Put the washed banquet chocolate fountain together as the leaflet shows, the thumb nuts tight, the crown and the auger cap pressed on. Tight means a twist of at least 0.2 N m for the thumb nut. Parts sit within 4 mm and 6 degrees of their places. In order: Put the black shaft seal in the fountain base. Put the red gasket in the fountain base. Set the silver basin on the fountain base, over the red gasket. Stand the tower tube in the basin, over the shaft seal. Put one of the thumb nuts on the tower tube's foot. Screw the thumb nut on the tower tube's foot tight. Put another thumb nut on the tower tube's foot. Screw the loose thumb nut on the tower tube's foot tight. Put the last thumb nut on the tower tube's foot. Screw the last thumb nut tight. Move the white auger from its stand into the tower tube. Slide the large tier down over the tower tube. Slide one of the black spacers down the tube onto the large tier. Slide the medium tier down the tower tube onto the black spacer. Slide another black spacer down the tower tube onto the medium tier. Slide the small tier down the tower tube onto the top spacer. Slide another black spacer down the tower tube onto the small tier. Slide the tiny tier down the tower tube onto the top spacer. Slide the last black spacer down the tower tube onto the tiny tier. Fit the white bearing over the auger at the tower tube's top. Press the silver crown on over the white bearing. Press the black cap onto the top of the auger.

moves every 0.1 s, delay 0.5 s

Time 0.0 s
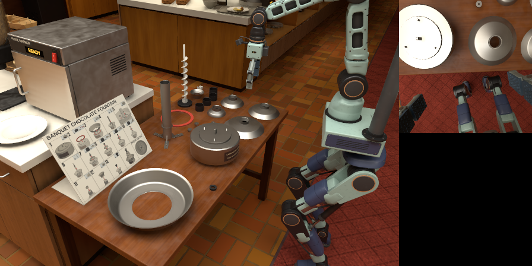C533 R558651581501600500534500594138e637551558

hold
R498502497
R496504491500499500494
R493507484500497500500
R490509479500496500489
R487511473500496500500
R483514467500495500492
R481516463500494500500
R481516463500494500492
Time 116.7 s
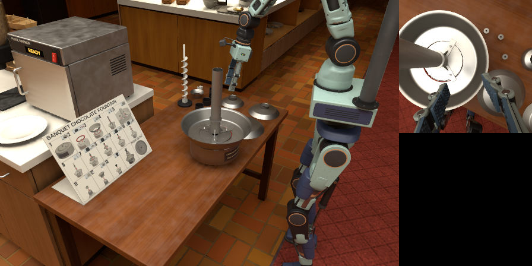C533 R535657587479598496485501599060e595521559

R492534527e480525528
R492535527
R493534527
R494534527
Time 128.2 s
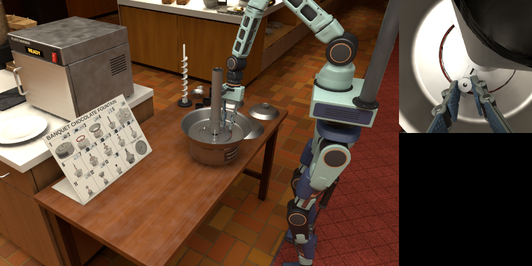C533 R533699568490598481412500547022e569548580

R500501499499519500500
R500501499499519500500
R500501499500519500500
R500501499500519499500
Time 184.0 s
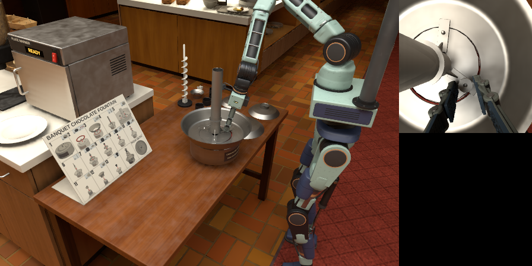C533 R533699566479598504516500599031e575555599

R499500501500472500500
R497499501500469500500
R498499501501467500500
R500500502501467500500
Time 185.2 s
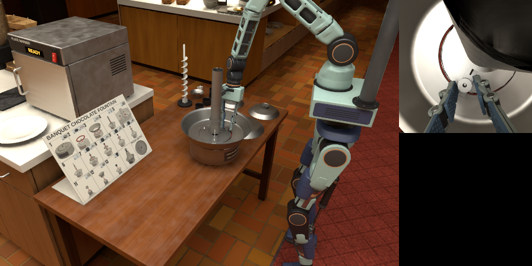C533 R533699568493598480407501538031e564549570

hold
hold
hold
hold
hold
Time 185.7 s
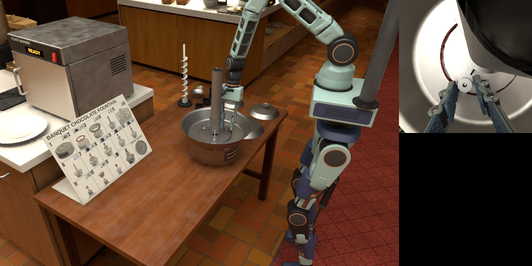C533 R533699569493598480407501537031e564549570

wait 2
R500500500500508501500
R500500500500517501500
R500499500500525500500
R500499499499531499500
R500499499499533500500
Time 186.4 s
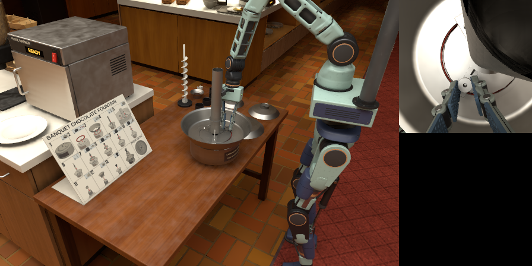C533 R533699568493598480407501537023e564549570

R500500499499534500500
R501500499499533500500
R501500499499532500500e520514550
R500500499498532500500
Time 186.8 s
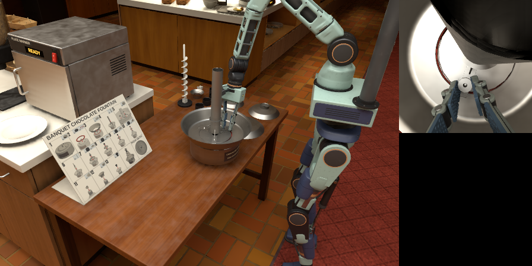C533 R533699568487598484421500562023e567547574

R499500499498533500500e506513523
R499500499499534500500
R499500499499533501500
R499500499499528501500e498510506
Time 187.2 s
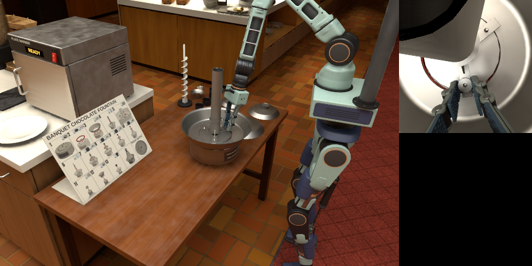C533 R533699567481598493462499592023e574550593

R499500499499521501500
R499500499499512500500
hold
R499500500
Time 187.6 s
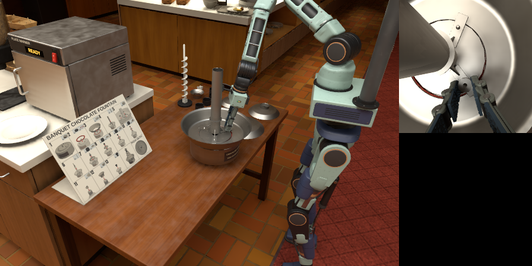C533 R533699566480598503511499599023e575556599

R499500500500500501500
hold
hold
R499500500500499500515
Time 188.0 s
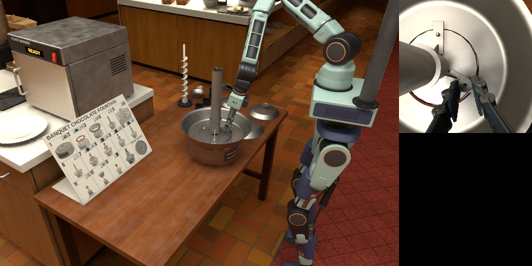C533 R533699566481598508537500593023e574557600

R499500500500499500508
hold
hold
hold
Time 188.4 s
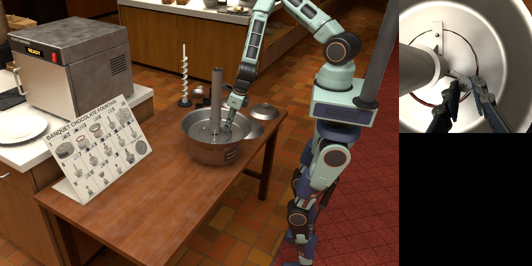C533 R533699566480598508537500593023e574557600

R500500500500493500500
R500500500500485500500e505497502
R501500501500476500500
R501500502500469500500
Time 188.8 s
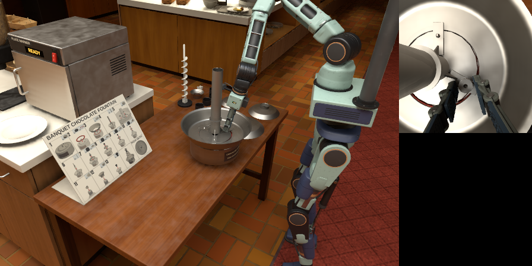C533 R532699566480598508536500593031e574557600

R500499502500467500500e502488493
R499499501500467500500
R500500501500470500500
R500501501500473500500
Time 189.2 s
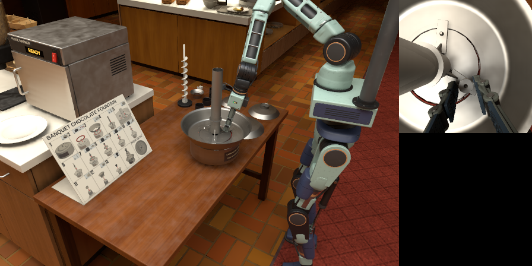C533 R533699566479598505522500598031e576556600

R499501501500475500500
R498499501500472500500
R499498501500468500500
R499499501501466500500
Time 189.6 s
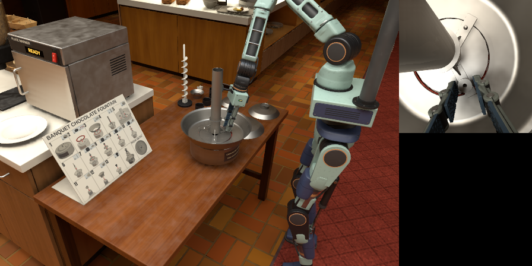C533 R533699567479598494473500596031e575551594

R500501502501468499500
R500501501500474499500
R500500500500481500500
R500500500500490500500
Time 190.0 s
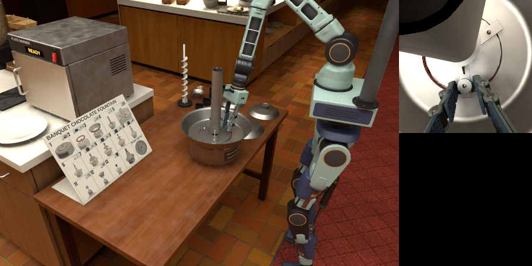C533 R533699568483598486435500576031e567547574

hold
R500500500501500500500
R500500501
hold
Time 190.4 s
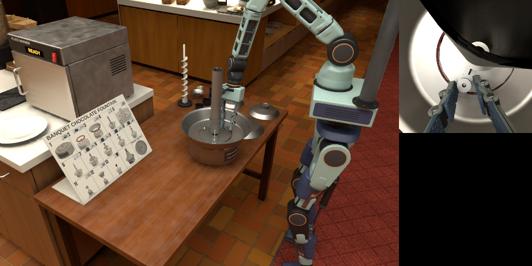C533 R533699569491598480409500542031e564548570

R499500500500500500487
R500500500
hold
hold
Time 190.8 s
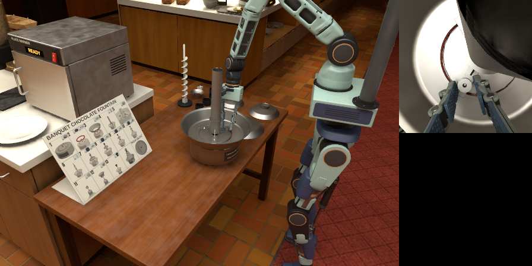C533 R533699569493598480407500537031e564548570

hold
hold
R499500500500508500500
R499500500500517500500
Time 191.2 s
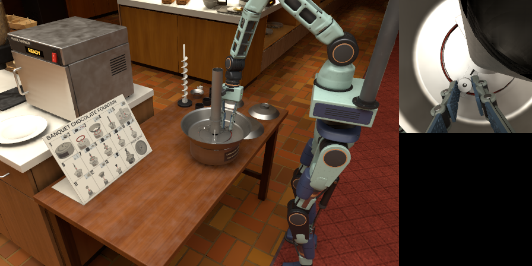C533 R533699568493598480407500536023e564548570

R500500500500526500500
R500500500500531500500e507496510
R499501499500534500500
R499501499500534500500
R500501499499531500500
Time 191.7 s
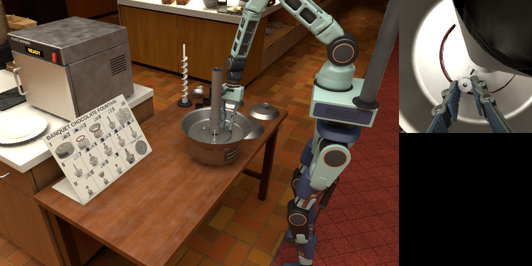C533 R533699568490598481412500547023e565548570

R500501499499528500500
R499501500498528500500
R499500499498531501500
R499500499499533501500
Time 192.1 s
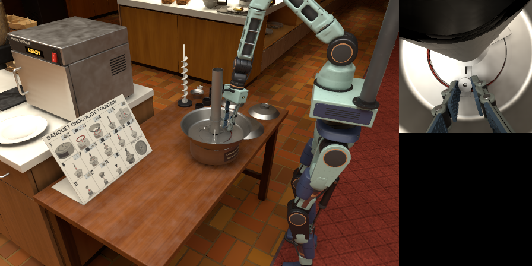C533 R533699567483598489444499583023e569547579

R499500499499534500500e500513513
R498500499499531500500
R499500499499526501500
R499500500499517501500
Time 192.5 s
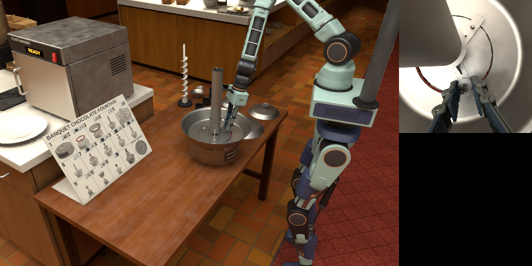C533 R533699567479598498485499599023e576552597

R499500500499508501500
hold
R499500500500500500500
hold
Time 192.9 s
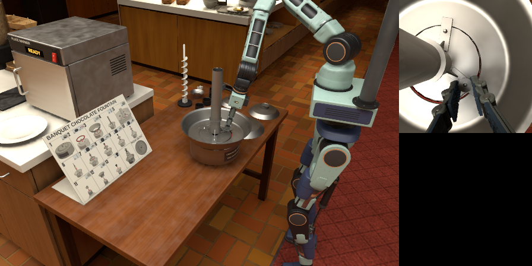C533 R533699566480598507530500595023e575557600

hold
R499500500500500500514
R499500500500500500508
hold
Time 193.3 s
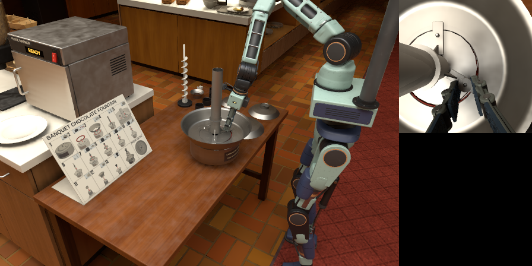C533 R533699566480598508537500593023e574557600

hold
R500500500500496500500
R501500501500489500500e504499504
R501500501500480500500
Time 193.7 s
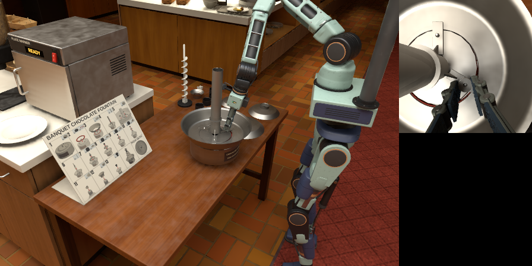C533 R532699566480598508537500593028e574557600

R501501501500472500500
R500500501500468500500
R500500502500467500500
R500500501500469500500e498489485
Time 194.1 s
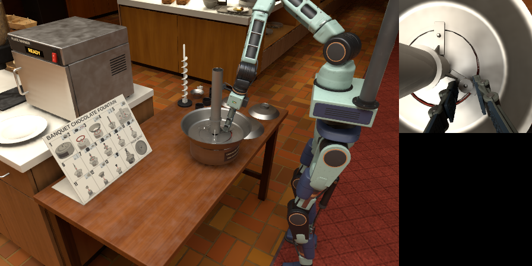C533 R532699566480598506530500595031e575557600

R500500501500473500500
R500501501500477500500
R499500501500476500500
R498500501500472500500
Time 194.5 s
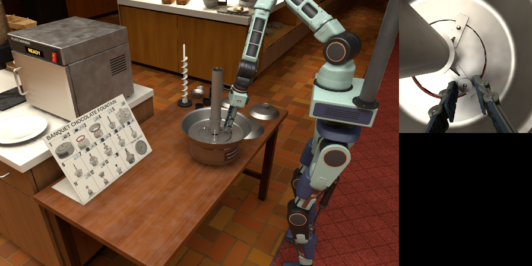C533 R533699567479598497485500599031e576553597

R497498500500468500500
R501500502501466499500
R500501502501469500500
R499501501500475500500
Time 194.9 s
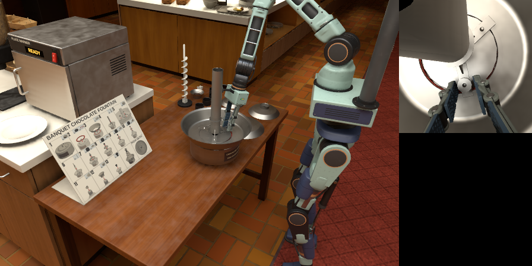C533 R534700568482598488448501585031e570548583

R500501500500483500500
R500500500500492500500
hold
hold
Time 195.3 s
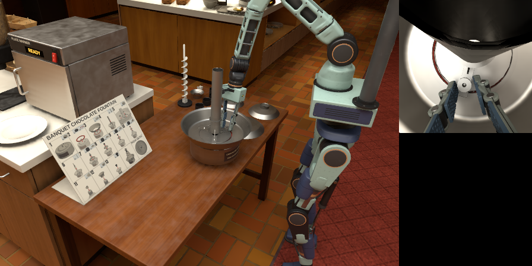C533 R533699569489598481414500551031e565548571

R500500500500500500487
hold
hold
hold
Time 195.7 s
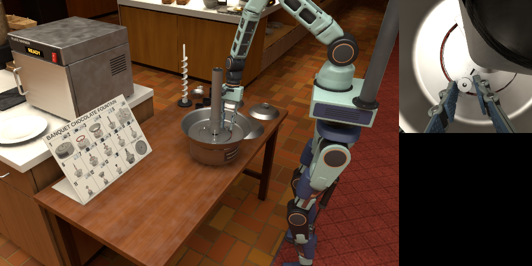C533 R533699569492598480407500537031e564549570

hold
hold
R499500500501508500500
R499500500501517500500
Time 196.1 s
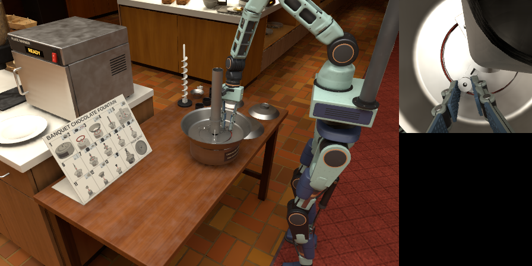C533 R533699569492598480407500537023e564549570

R500500500500525500500
R500500499500531500500e506496509
R499500499500534500500
R499501499499534500500
R500501499499529500500
R499500500499525500500
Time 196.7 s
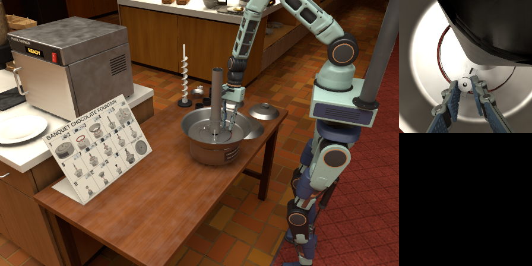C533 R533699568488598483417500556023e565547572

R499500500498524500500
R499500500498528501500
R498500499499532501500
R498500499499534501500e502514516
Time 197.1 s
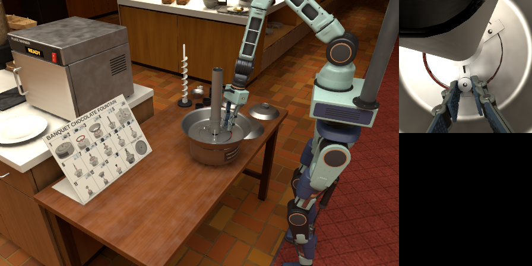C533 R534699567482598491453499588023e572548587

R498500499499533500500
R498500500499528500500e498510506
R498500500499521501500
R498500500500512501500
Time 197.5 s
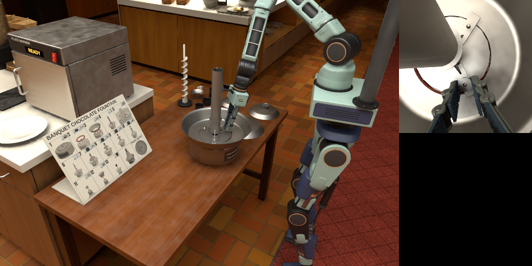C533 R533699567479598499493500600023e576554599

hold
hold
R500500500500500500500
hold
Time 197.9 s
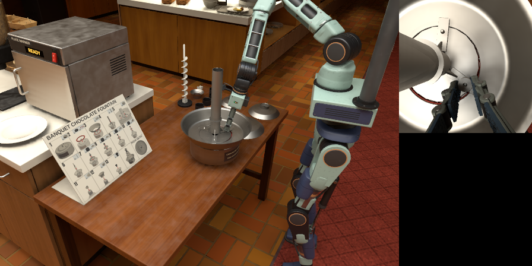C533 R533699566480598507533500594023e575558601

hold
hold
R500500500500500500514
R500500500500500500508
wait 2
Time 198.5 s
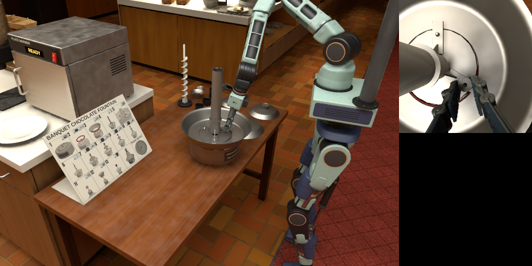C533 R533699566481598508536500593023e575558601

hold
R499500500500494500500
R499500501500486501500
R499500502500477501500
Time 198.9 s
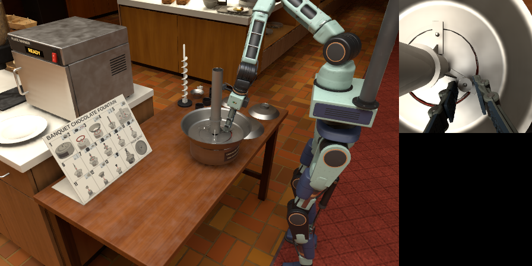C533 R533699566481598508536500593031e575558601

R500500502500470500500e505491498
R500500501500467500500
R500500502500466500500e499487487
R500500502500470500500
R500500501500476499500e491488475
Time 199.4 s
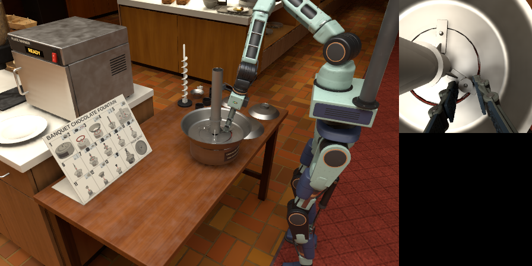C533 R533699566479598505522500597031e576556601

R500501500500479499500e485487461
R498500501500478500500
R498499501500474501500e479492444
R498499501501471500500
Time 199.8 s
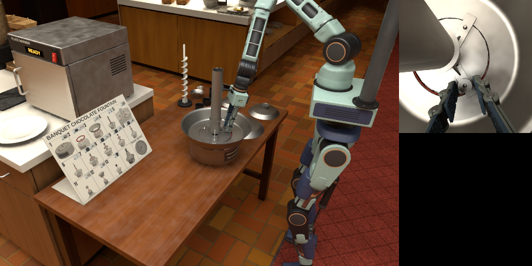C533 R533699567479598494474500597031e576551596

R501501503501469499500
R500501501500469499500
R500501501500474500500
R500501501500482500500
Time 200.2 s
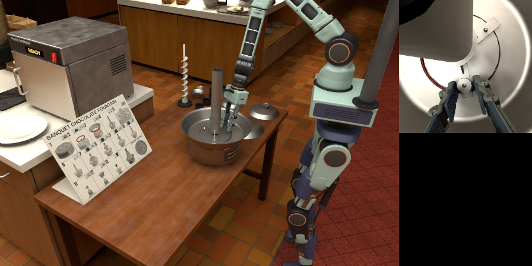C533 R533699568482598487442500582031e568547575

R500500501501491500500
hold
R500500499500500500500
hold
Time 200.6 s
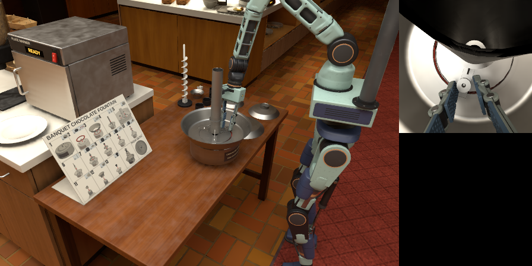C533 R533699569490598481412501548031e564549570

R500500500500500500487
hold
hold
hold
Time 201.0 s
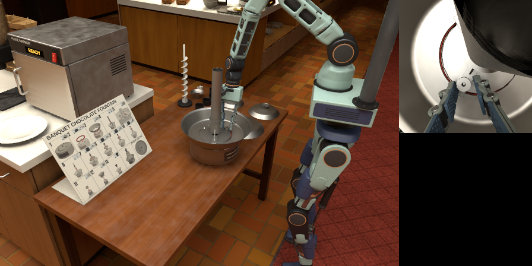C533 R533699569493598480407500537031e564549569

hold
hold
R498500500500508500500
R499500500500517500500
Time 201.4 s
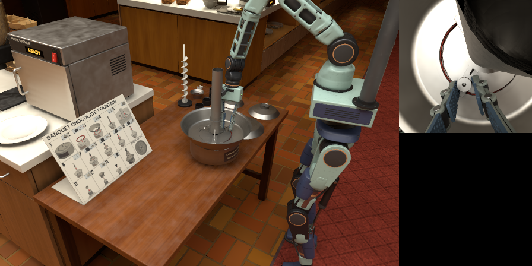C533 R533700569493598480407500536023e564549569

R499500500500526500500e505496506
R499500500500531500500
R499500500500532500500e508496515
R498500500500532500500
R499501500499527500500e520507553
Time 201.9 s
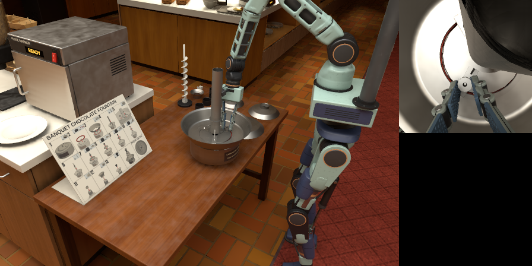C533 R533700569491598481410501544023e564548570

R499500500499522500500
R499500500498520501500
R498500500499520501500
R498499500499526501500
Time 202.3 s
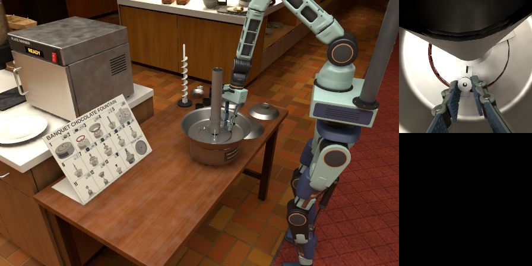C533 R534700568484598487438500578023e568547577

R498499500499532500500
R498499500499534501500e502513514
R498499500500533501500
R497499500500528501500e498510506
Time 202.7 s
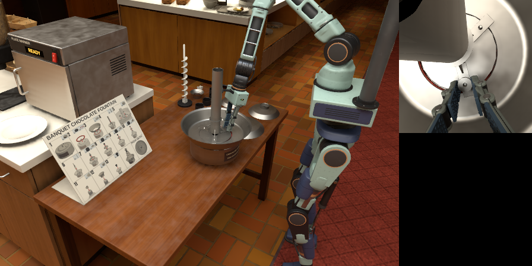C533 R534700567480598494467500595023e575552596

R497499501499520501500
R497499501499511501500
hold
hold
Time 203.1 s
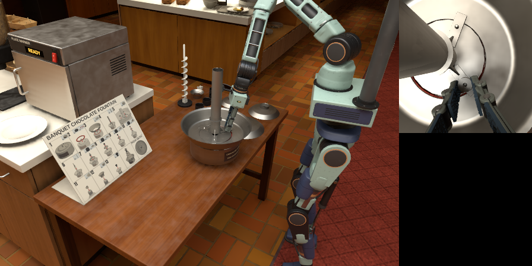C533 R533700566479598503513500599023e576557601

R500500500500500500500
hold
hold
hold
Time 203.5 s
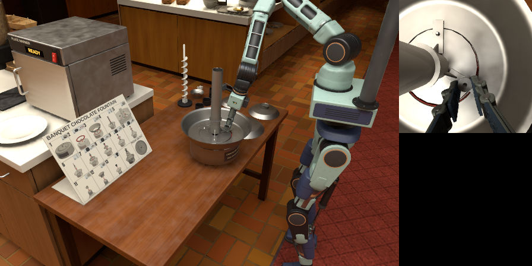C533 R533700566481598507537500593023e575559602

R500500500500500500514
R500500500500500500508
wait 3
Re496494491
R500500500500500501500e493488480
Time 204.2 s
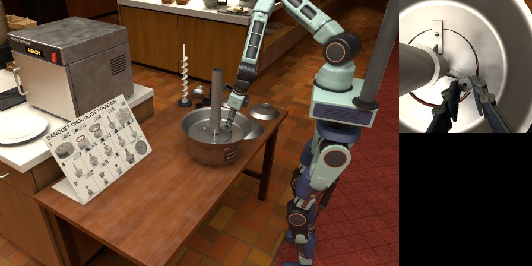C533 R533700566481598507537500593026e575559602

Re492486475
Re491486473
R500500501500497500500e492487474
R498500501501489500500
